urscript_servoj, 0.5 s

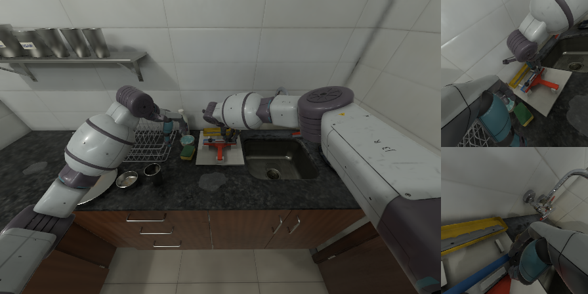R joints 107 11 -112 64 64 -84 118, 888 -54 73, 0 0 -100, 54 -84 0, 21, tips 17 38 153, 35 76 155, 8 81 155. L joints 60 38 -27 110 49 -88 14, 726 207 214, 0 0 -100, -91 41 0, 86, tips 21 -5 153, 30 -111 155, 6 -112 154. Torso joints 508. Base. Head 0 42. Camera 180 0 645, 74 0 -67, 0 -100 0
servoj([1.8747, 0.1923, -1.9629, 1.1187, 1.1139, -1.4672, 2.0575]) # right
rq_move(211) # right
set_thumb([0.017, 0.038, 0.153]) # right
set_index([0.035, 0.076, 0.155]) # right
set_middle([0.008, 0.081, 0.155]) # right
servoj([1.0469, 0.6694, -0.4651, 1.9225, 0.8534, -1.5387, 0.2408]) # left
rq_move(71) # left
set_thumb([0.021, -0.005, 0.153]) # left
set_index([0.030, -0.111, 0.155]) # left
set_middle([0.006, -0.112, 0.154]) # left
set_torso([0.508])
set_base([0.000, 0.000, 0.0000])
set_head([-0.0015, 0.7346])

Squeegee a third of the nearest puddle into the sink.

servoj([1.8748, 0.1922, -1.9627, 1.1184, 1.1145, -1.4681, 2.0582]) # right
rq_move(174) # right
set_thumb([0.020, 0.029, 0.153]) # right
set_index([0.034, 0.087, 0.154]) # right
set_middle([0.009, 0.087, 0.154]) # right
rq_move(70) # left
set_middle([0.006, -0.112, 0.155]) # left
